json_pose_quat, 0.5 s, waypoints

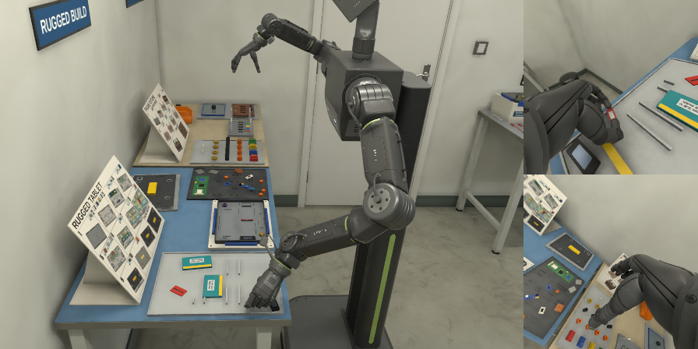R 394 -409 464, 0 0 -100, 100 0 0, 81, tips 13 -10 103, 18 89 104, 3 89 105, -11 90 102, -24 88 86. L 398 417 26, 46 -18 -87, -37 -93 0, 12, tips 15 -21 91, 15 -55 92, 5 -37 56, -8 -35 51, -18 -34 46. Base. Camera 434 1302 875, -6 -89 -46, -100 5 3
{"right": {"position": [0.394, -0.409, 0.464], "rotation": [0.002, -0.707, -0.707, 0.000], "gripper": 0.081, "thumb": [0.013, -0.010, 0.103], "index": [0.018, 0.089, 0.104], "middle": [0.003, 0.089, 0.105], "ring": [-0.011, 0.090, 0.102], "little": [-0.024, 0.088, 0.086]}, "left": {"position": [0.398, 0.417, 0.026], "rotation": [0.049, 0.949, -0.179, 0.254], "gripper": 0.012, "thumb": [0.015, -0.021, 0.091], "index": [0.015, -0.055, 0.092], "middle": [0.005, -0.037, 0.056], "ring": [-0.008, -0.035, 0.051], "little": [-0.018, -0.034, 0.046]}, "base": [0.000, 0.000, 0.000]}

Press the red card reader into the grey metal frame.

{"left": {"position": [0.435, 0.262, 0.047], "rotation": [0.124, 0.850, -0.459, 0.228], "gripper": 0.000, "thumb": [0.014, -0.024, 0.089], "index": [0.015, -0.051, 0.090], "middle": [0.005, -0.037, 0.057], "ring": [-0.008, -0.035, 0.050], "little": [-0.018, -0.034, 0.045]}}
